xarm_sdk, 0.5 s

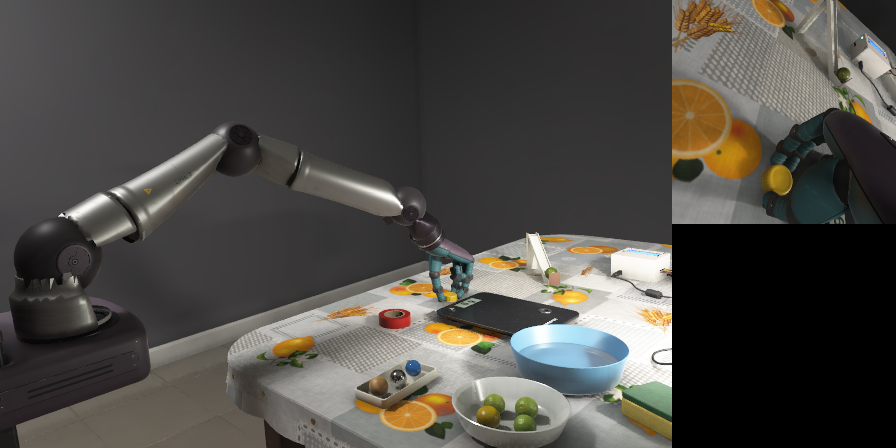R 787 -140 765, 1 0 -100, 98 -22 1, 25, tips 15 24 125, 24 63 125, 7 65 125, -10 40 60, -21 39 55. Camera -173 -883 1151, 65 74 -18, 74 -67 -6
arm.set_servo_cartesian([787.5, -140.0, 765.1, 179.6, 0.0, 77.3])
arm.set_gripper_position(223)
arm.move_thumb(14.8, 24.1, 124.6)
arm.move_index(23.6, 63.3, 125.5)
arm.move_middle(6.5, 65.3, 125.1)
arm.move_ring(-9.7, 39.9, 60.0)
arm.move_little(-21.1, 39.2, 54.5)

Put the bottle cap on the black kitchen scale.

arm.set_servo_cartesian([786.6, -142.3, 778.0, 179.2, -0.2, 76.8])
arm.set_gripper_position(93)
arm.move_thumb(15.7, 31.5, 123.2)
arm.move_index(22.8, 58.4, 124.0)
arm.move_middle(6.4, 63.3, 124.6)
arm.move_ring(-9.8, 41.0, 58.6)
arm.move_little(-21.1, 40.2, 52.9)
